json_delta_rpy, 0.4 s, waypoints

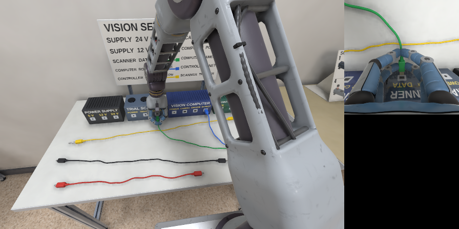R 794 191 888, -7 3 -100, -1 100 4, 0, tips 18 -7 148, 18 4 145, -18 12 146, -18 -13 145. Base. Head -7 43. Camera 292 180 1392, 72 -9 -68, -12 -99 0

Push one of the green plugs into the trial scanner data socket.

{"arm": {"position": {"x": 14.3, "y": -0.1, "z": 0.1}, "rotation": {"roll": 0.0, "pitch": -0.1, "yaw": 0.0}, "thumb": {"thumb_x": 0.5, "thumb_y": 34.1, "thumb_z": -23.0}, "index": {"index_x": 0.0, "index_y": -40.7, "index_z": -32.8}, "middle": {"middle_x": 0.0, "middle_y": -43.9, "middle_z": -31.3}, "ring": {"ring_x": 0.0, "ring_y": 42.0, "ring_z": -29.3}}, "base": {"forward": -0.1, "left": 0.3, "turn_left": 0.0}, "head": {"pan": -0.7, "tilt": -0.2}}
